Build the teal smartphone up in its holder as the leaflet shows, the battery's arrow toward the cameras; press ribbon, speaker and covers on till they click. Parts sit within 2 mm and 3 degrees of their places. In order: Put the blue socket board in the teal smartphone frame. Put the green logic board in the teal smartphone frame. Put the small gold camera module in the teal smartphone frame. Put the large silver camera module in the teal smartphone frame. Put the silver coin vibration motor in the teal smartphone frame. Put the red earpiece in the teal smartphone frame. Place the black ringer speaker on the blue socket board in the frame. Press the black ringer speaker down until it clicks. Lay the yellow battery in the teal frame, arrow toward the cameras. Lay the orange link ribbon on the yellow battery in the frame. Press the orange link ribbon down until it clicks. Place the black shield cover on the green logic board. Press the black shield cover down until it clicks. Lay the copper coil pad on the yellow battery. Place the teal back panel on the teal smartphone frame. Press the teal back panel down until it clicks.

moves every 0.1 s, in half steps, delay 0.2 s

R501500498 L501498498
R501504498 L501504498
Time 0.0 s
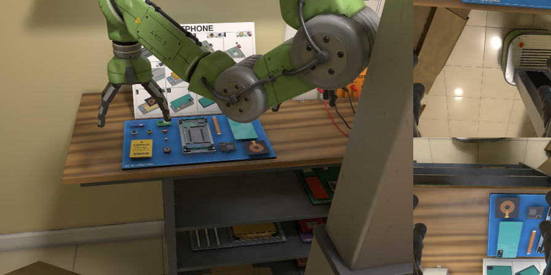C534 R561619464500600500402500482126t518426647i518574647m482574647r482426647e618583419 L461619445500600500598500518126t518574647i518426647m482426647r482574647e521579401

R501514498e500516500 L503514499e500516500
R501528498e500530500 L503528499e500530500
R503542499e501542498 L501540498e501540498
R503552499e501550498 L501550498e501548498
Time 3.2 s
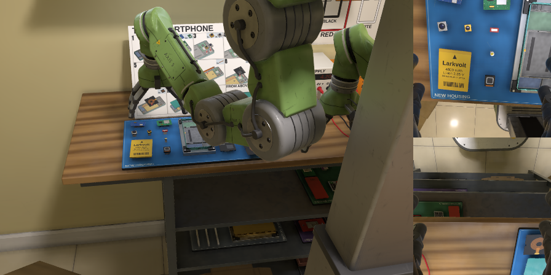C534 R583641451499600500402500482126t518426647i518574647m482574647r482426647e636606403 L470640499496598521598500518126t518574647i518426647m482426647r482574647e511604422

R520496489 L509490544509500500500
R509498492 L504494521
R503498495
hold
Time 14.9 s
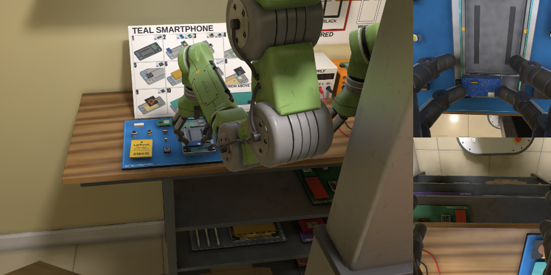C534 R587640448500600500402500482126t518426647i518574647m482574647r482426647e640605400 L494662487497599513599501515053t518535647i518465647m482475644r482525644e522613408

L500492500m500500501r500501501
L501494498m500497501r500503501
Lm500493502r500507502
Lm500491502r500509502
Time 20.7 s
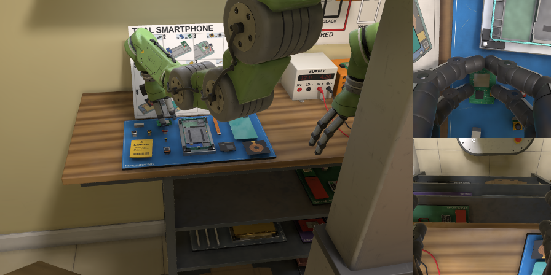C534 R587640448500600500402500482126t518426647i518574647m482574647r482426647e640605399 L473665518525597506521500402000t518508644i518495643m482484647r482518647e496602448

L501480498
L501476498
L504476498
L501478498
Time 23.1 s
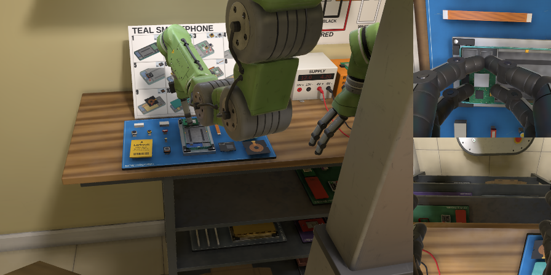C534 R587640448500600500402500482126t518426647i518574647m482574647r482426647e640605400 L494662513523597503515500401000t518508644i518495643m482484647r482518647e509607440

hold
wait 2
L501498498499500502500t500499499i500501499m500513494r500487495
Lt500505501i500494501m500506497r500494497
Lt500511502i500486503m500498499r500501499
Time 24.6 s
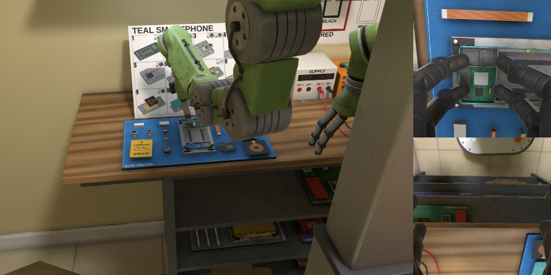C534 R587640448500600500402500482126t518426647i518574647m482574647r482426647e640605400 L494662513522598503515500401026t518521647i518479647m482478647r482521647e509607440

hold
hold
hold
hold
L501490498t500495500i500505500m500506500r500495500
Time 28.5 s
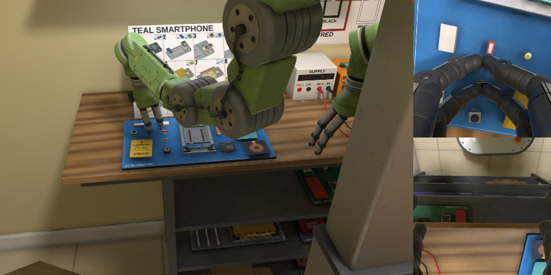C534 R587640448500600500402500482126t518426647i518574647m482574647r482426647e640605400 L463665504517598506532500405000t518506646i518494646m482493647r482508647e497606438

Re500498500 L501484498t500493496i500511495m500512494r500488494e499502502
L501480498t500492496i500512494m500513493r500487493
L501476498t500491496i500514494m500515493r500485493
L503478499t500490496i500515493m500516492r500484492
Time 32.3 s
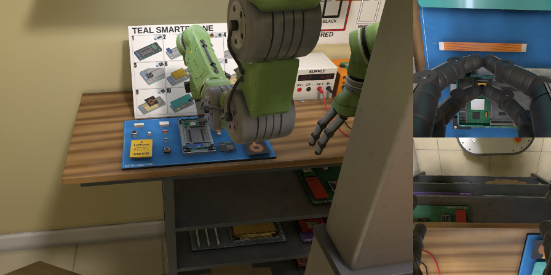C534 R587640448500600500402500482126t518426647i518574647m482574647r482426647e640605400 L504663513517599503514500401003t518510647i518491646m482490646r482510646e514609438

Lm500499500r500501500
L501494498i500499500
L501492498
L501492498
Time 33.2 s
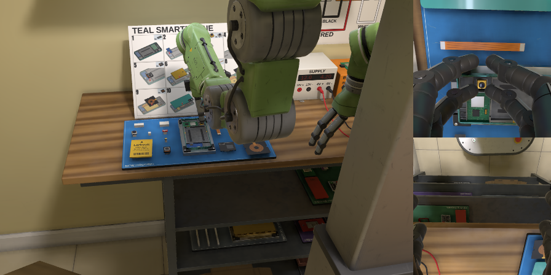C534 R587640448500600500402500482126t518426647i518574647m482574647r482426647e640605400 L504661513517599503514500401006t518511647i518489647m482488646r482511646e514609438

L490482497500490500500t500502500
L477488496499476502500
L456490493496458502500
L438490492495442504500
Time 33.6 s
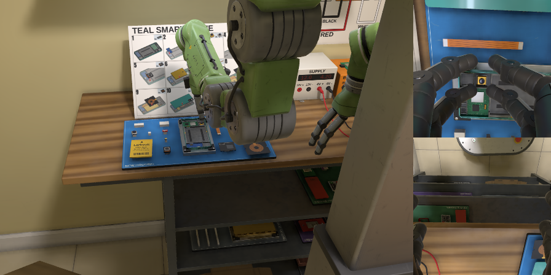C534 R587640448500600500402500482126t518426647i518574647m482574647r482426647e640605400 L501658513516599504523500403010t518514647i518487647m482487646r482513646e514607438

L429492492497434505500
L427496491497430505500
L425498490500430504500
Re500498500 L424496489502430505500e478502494
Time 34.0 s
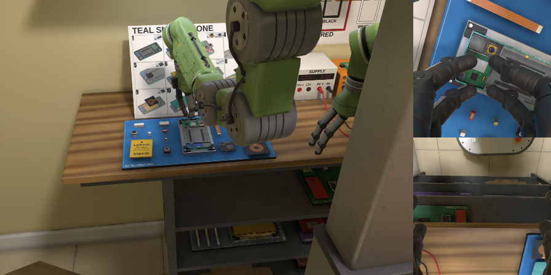C534 R587640448500600500402500482126t518426647i518574647m482574647r482426647e640605400 L488657512511599506560498420011t518514647i518487647m482487646r482513646e509605437

L423498486502430505500e478502494
L423498486502430504500e477498496
L424500484503432502500e477496496
L424502484506432501500e476498493
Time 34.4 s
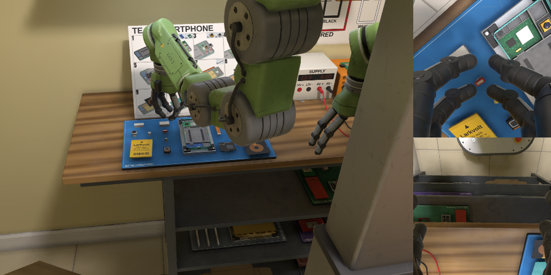C534 R587640448500600500402500482126t518426647i518574647m482574647r482426647e640605399 L471657510504599511592500462011t518514647i518487647m482487646r482513646e504605436

L425504483506432501500e476498493
L428504482506436501500e478498494
L444508485506452501500e482500495
L465510489504468500500e490504494
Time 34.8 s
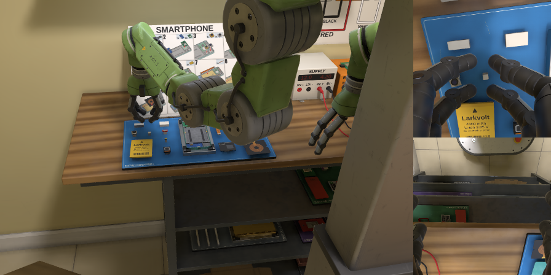C534 R587640448500600500402500482126t518426647i518574647m482574647r482426647e640605399 L452658506497599515598500518011t518514647i518487647m482487646r482513646e499604435

L484504496503484502500
hold
L504498498500500500500
hold
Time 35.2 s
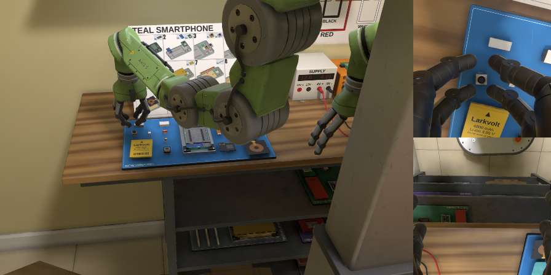C534 R587640448500600500402500482126t518426647i518574647m482574647r482426647e640605400 L446659505494598516594500533011t518514647i518487647m482487646r482513646e497605434

hold
hold
L500508500
L500518500
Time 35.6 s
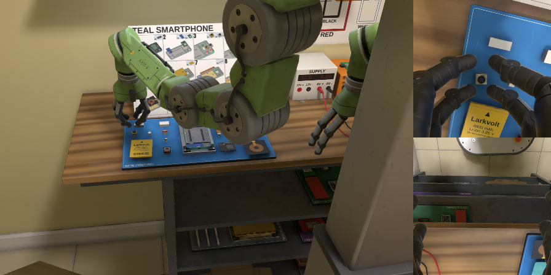C534 R587640448500600500402500482126t518426647i518574647m482574647r482426647e640605400 L447659505495599516594500533011t518514647i518487647m482487646r482513646e497604434

L503522499
L503518499
L502512497
L502508497
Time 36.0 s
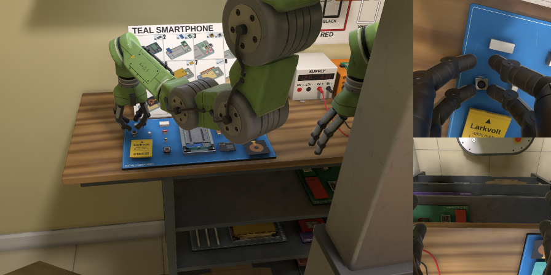C534 R587640448500600500402500482126t518426647i518574647m482574647r482426647e640605400 L447664505495599516594500533011t518514647i518487647m482487646r482513646e497606434

hold
hold
hold
hold
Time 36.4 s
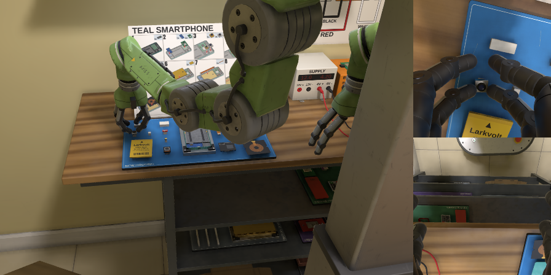C534 R587640448500600500402500482126t518426647i518574647m482574647r482426647e640605400 L447665505495599516594500533011t518513647i518487647m482487646r482513646e498606434

Lt500497500i500503500m500502500r500498500
Lt500495500i500505500m500505500r500496500
Lt500495500i500505500
Lt500495500i500505500m500505500r500496500
Lt500495500i500505500m500505500r500496500
Li500504500m500502500r500501500
Lt500497498i500505497m500506497r500495497
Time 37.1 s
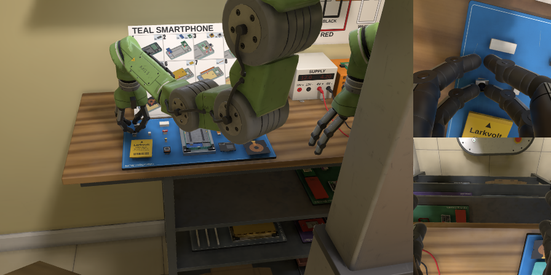C534 R587640448500600500402500482126t518426647i518574647m482574647r482426647e640605400 L447665505495599516594500533000t518507647i518492647m482491647r482510647e498606434

Lt500493495i500512493m500512494r500488494
Lt500488493i500518489m500518490r500480490
L501496498i500518490m500520489r500479490
L501492498t500488494m500520490
L501486498
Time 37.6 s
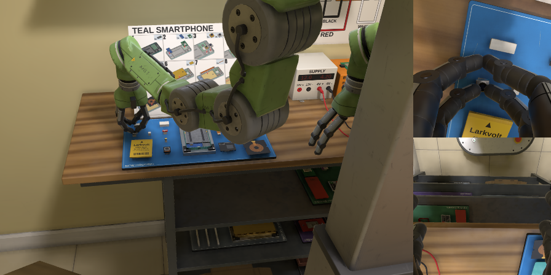C534 R587640448500600500402500482126t518426647i518574647m482574647r482426647e640605400 L447665505495599516594500533000t518506646i518495645m482491647r482510647e498606434

L501482498
L501480498
L501478498
L502476501
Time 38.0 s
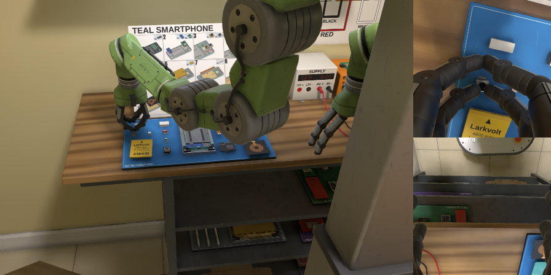C534 R587640448500600500402500482126t518426647i518574647m482574647r482426647e640605400 L447662505494599516594500533000t518505646i518495645m482491647r482510647e498605434

L503480499
L501488498
hold
hold
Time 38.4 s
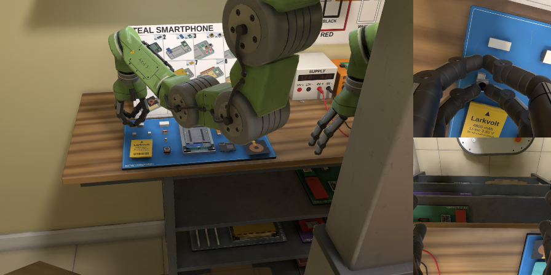C534 R587640448500600500402500482126t518426647i518574647m482574647r482426647e640605400 L447658505494599516594500533000t518505646i518495645m482491647r482510647e497604434

hold
L519496504500502500500
L538494510500504500500
L565494519502508501500
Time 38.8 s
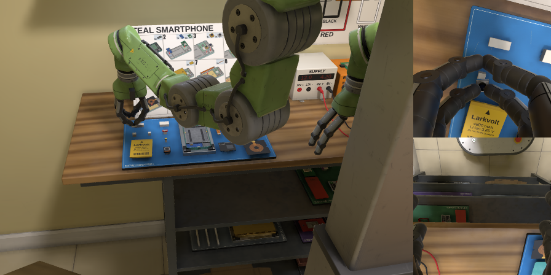C534 R587640448500600500402500482126t518426647i518574647m482574647r482426647e640605400 L448658505495599516595500532000t518505646i518495645m482491647r482510647e498604434

L588496527502510501500
L601498530500510500500
L601498530500510500500e537510503
L600500531500512500500e536508505
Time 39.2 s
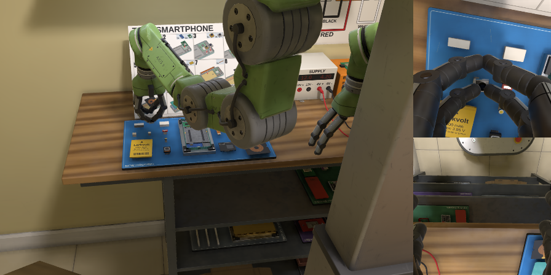C534 R587640448500600500402500482126t518426647i518574647m482574647r482426647e640605400 L465657511495598517597500526000t518505646i518495645m482491647r482510647e506605433

L601504530501512498500e534504505
L601506530501510498500e533502507
L594510528501510498500e529504510
L571512522501508498500e520506509
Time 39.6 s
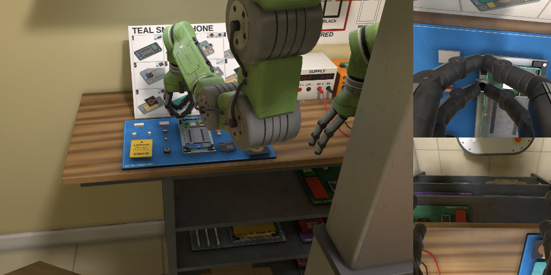C534 R587640448500600500402500482126t518426647i518574647m482574647r482426647e640605400 L487658518496598518598501518000t518505646i518495645m482491647r482510647e514607434

L544510511501506498500
L520506505
hold
L501498498500500500500
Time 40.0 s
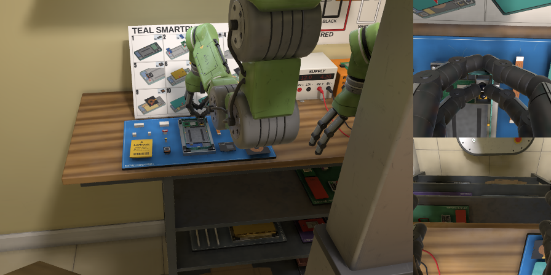C534 R587640448500600500402500482126t518426647i518574647m482574647r482426647e640605400 L498660521497598518599500514000t518505646i518495645m482491647r482510647e517608435

hold
hold
hold
L498504499
L498510499
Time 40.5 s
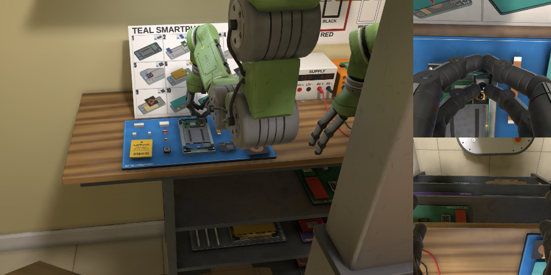C534 R587640448500600500402500482126t518426647i518574647m482574647r482426647e640605400 L498661521497598518599500514000t518505646i518495645m482491647r482510647e517608435

L498508499
L500504500
L501502498
hold
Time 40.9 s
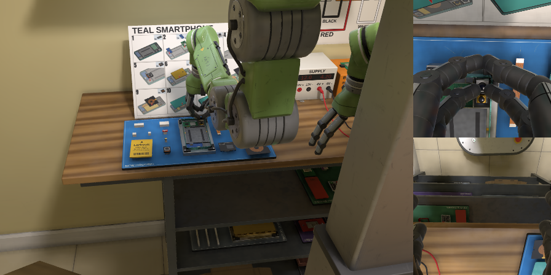C534 R587640448500600500402500482126t518426647i518574647m482574647r482426647e640605400 L498662522497598518599500514000t518505646i518495645m482491647r482510647e517608436

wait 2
Lt500490495i500515492m500518491r500482491
Lt500497498i500506497m500509495r500490495
Lt500505500i500496500m500499499r500500499
Lt500508501i500492501m500495500r500503500
Lm500495500r500504500
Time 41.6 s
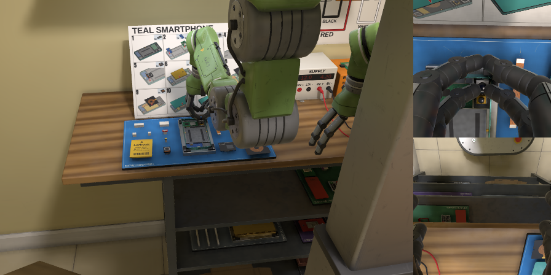C534 R587640448500600500402500482126t518426647i518574647m482574647r482426647e640605400 L498663521497598518599500514000t518507646i518494645m482491647r482510646e517608435

hold
Lt500501500m500498500
hold
L501496498
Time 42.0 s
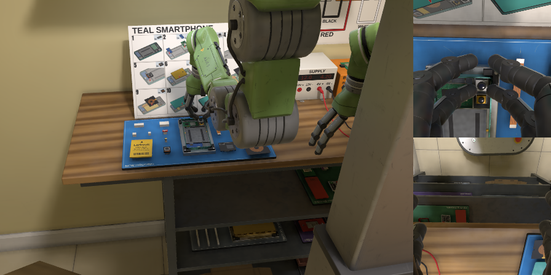C534 R587640448500600500402500482126t518426647i518574647m482574647r482426647e640605400 L498662521497598518599500514010t518513647i518487646m482486647r482514646e517608435

L501494498
L499492497
L499492497
L501494498
hold
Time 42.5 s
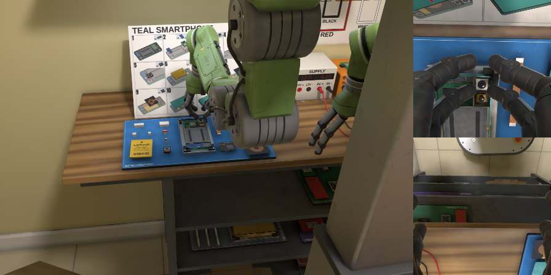C534 R587640448500600500402500482126t518426647i518574647m482574647r482426647e640605400 L498661521497598518599500514010t518513646i518487646m482486647r482514646e517608435

L500498500
hold
hold
hold
L501490498t500499500i500501500m500502500r500499500
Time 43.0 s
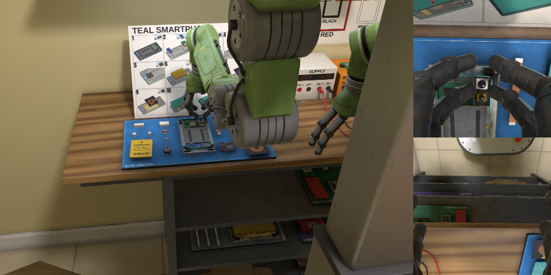C534 R587640448500600500402500482126t518426647i518574647m482574647r482426647e640605400 L498661521497598518599500514010t518513646i518487646m482486647r482514646e517608436

L498484495t500493497i500510496m500510496r500491496
L487480486t500498500i500502500m500502500r500499500
L470482472t500495498i500507497m500507497r500493497
L445488448t500490496i500515493m500515493r500485494
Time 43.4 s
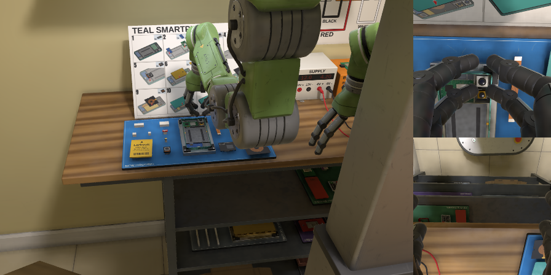C534 R587640448500600500402500482126t518426647i518574647m482574647r482426647e640605400 L497658520497598518599500514001t518509645i518492645m482492645r482509644e517607435

L424492427t500502501i500497501m500497501r500502501
L415500419498500499500i500494503r500505503
L416508420
L436514438
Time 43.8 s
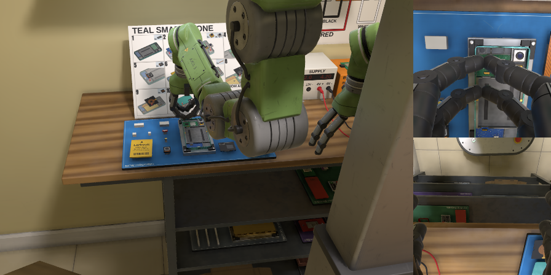C534 R587640448500600500402500482126t518426647i518574647m482574647r482426647e640605400 L482657507498598518599500514002t518510646i518492645m482491645r482509645e514609426

L461516464m500499501
L482510483
L497502494499498502500
hold
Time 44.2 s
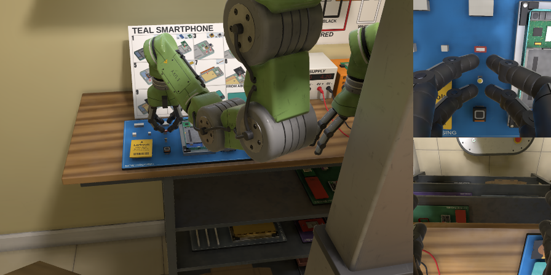C534 R587640448500600500402500482126t518426647i518574647m482574647r482426647e640605400 L472660497498598518599499514006t518511646i518489647m482488647r482511647e512610421

hold
hold
L500508500
L500520500
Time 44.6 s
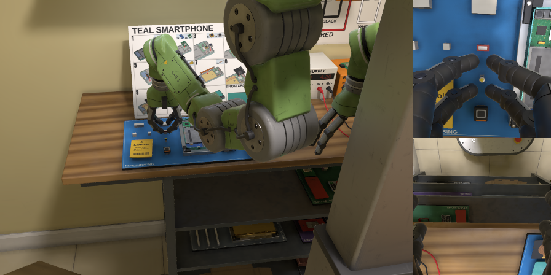C534 R587640448500600500402500482126t518426647i518574647m482574647r482426647e640605400 L472660497497598517599500514006t518511646i518489647m482488647r482511647e512610421

L501522498
L501518498
L501512498
L501506498
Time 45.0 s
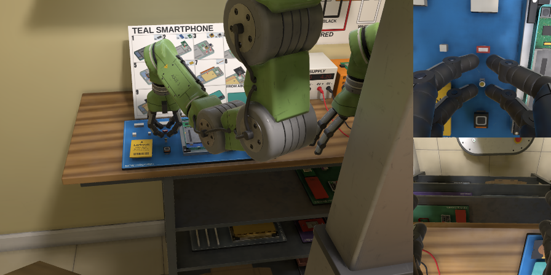C534 R587640448500600500402500482126t518426647i518574647m482574647r482426647e640605400 L472664498498599517599500514006t518511646i518489647m482488647r482511647e512612421

L501502498
hold
L501498498
hold
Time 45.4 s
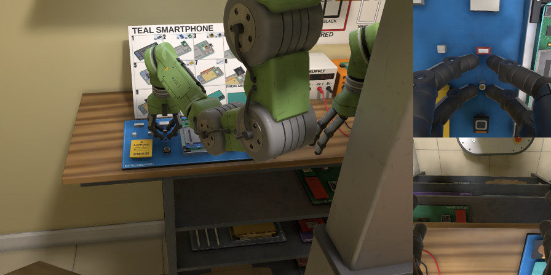C534 R587640448500600500402500482126t518426647i518574647m482574647r482426647e640605400 L472665497497598517599500514006t518511646i518489647m482488647r482511647e512612421

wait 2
Lt500495500i500505500m500505500r500495500
hold
Li500505500m500506500r500495500
Lt500499500i500502499m500502499r500498499
Lt500495498i500507497m500508497r500493497
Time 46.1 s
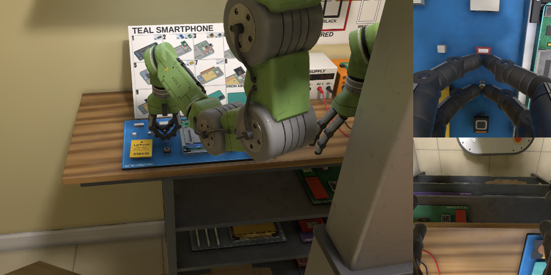C534 R587640448500600500402500482126t518426647i518574647m482574647r482426647e640605400 L472665497497598517599500514000t518507647i518493647m482493647r482507647e512612421

Lt500493497i500510495m500511495r500490495
L501498498t500492497i500511495m500511495r500489495
L501494498t500492497i500512495m500512495r500488495
L501490498t500492496i500513494m500513494r500487494
L501486498t500491495i500514493m500514493r500486493
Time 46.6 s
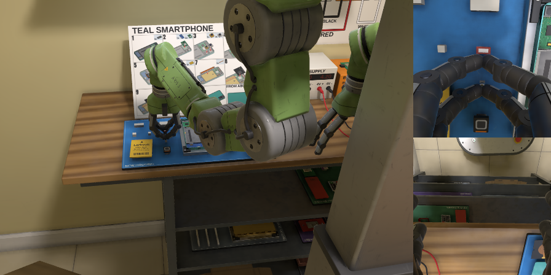C534 R587640448500600500402500482126t518426647i518574647m482574647r482426647e640605400 L472665497497598517599500514000t518505646i518494646m482494646r482506646e512612421

L501482498t500490495i500516492m500515492r500485492
Re500498500 L501478498t500489495i500517492m500516492r500483492e498500503
L501478498t500489494i500518491m500518491r500482491
L501480498t500488494i500519490m500519490r500481490
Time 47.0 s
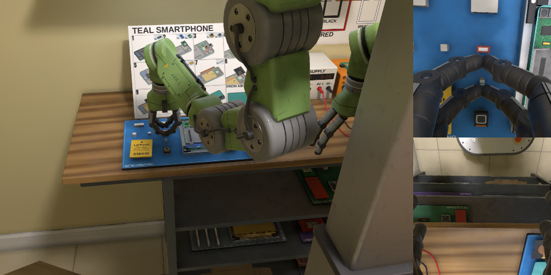C534 R587640448500600500402500482126t518426647i518574647m482574647r482426647e640605400 L472661497497598517599500514000t518505646i518495646m482494646r482506646e512611421

L499484497
hold
hold
hold
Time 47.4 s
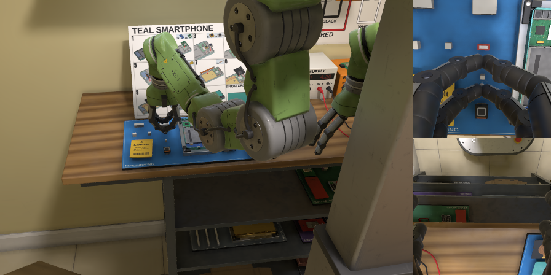C534 R587640448500600500402500482126t518426647i518574647m482574647r482426647e640605400 L472658497497598517599500514000t518505646i518495646m482494646r482506646e512611421

L509496512500496500500
L516494528500492500500
L527494550500484500500
L538498567500478500500
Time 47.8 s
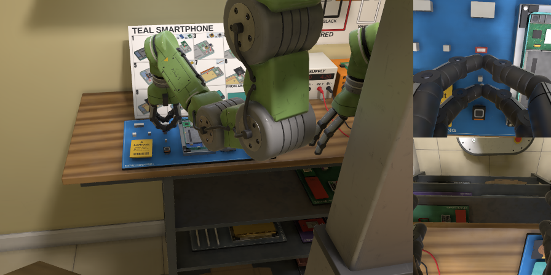C534 R587640448500600500402500482126t518426647i518574647m482574647r482426647e640605400 L474658502497599517598500519000t518505646i518495646m482494646r482506646e512610423

L543502575500476500500
L542506572502476501500
L532510553502480501500
L520512530503488499500
